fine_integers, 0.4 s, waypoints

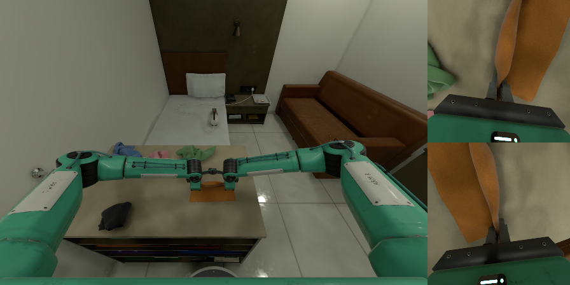R 564 -76 824, 23 0 -97, 97 -1 23, 5. L 562 87 825, 23 0 -97, -97 0 -23, 8. Base. Head 0 42. Camera 139 0 1521, 74 0 -67, 0 -100 0
56366,-7561,82413,21022,20906,2446,471,56195,8701,82457,-20972,20941,-2473,801,0,0,0,-4,7347

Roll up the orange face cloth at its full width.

55546,-7636,82518,19597,19476,4756,0,55416,8796,82525,-19576,19555,-4733,418,0,11,1,-4,7355
